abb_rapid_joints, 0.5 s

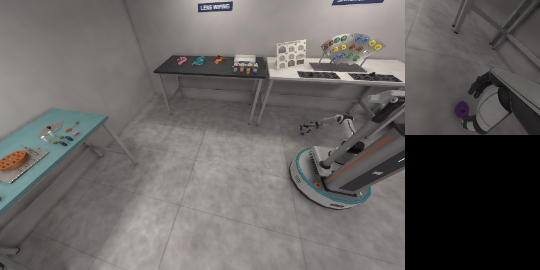R joints 10 81 57 47 44 -117, 780 -2 82, -1 0 -100, 65 76 0, 61, tips 21 25 177, 34 107 178, 9 107 178, -14 57 94, -31 56 84. Torso joints 10. Base. Camera -976 1048 1618, 65 21 -73, 25 -97 -6
MoveAbsJ [10.2,80.5,56.7,46.5,44.1,-117.2], vmax, fine, tool0;
g_MoveTo 60.5;
Set_thumb [20.9,25.4,176.8];
Set_index [33.5,107.1,177.9];
Set_middle [8.7,107.4,177.7];
Set_ring [-14.0,57.0,93.8];
Set_little [-30.6,55.5,84.2];
Set_torso [10.2];
Set_base [0.0,0.0,0.0];

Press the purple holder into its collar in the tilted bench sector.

MoveAbsJ [10.5,83.0,54.5,46.9,44.1,-117.7], vmax, fine, tool0;
